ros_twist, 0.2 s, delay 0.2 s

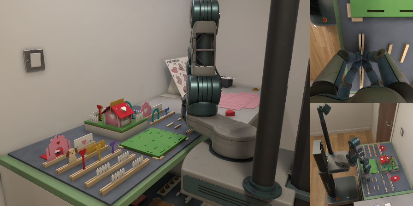R 339 -281 45, 0 0 -100, 70 -71 0, 4, tips 0 -11 158, 13 0 157, 0 13 157, -11 0 157. Base. Camera -152 761 470, 54 -80 -27, -83 -56 0

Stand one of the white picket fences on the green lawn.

twist: {linear: {x: 0.019, y: 0.073, z: 0.058}, angular: {x: -0.01, y: -0.01, z: 0.68}}
gripper: {position: 0.000}
thumb: {thumb_x: 0.000, thumb_y: 0.000, thumb_z: 0.000}
index: {index_x: 0.000, index_y: 0.000, index_z: 0.000}
middle: {middle_x: 0.000, middle_y: 0.005, middle_z: 0.000}
ring: {ring_x: 0.000, ring_y: 0.000, ring_z: 0.000}
cmd_vel: {linear: {x: 0.000, y: 0.000}, angular: {z: 0.00}}
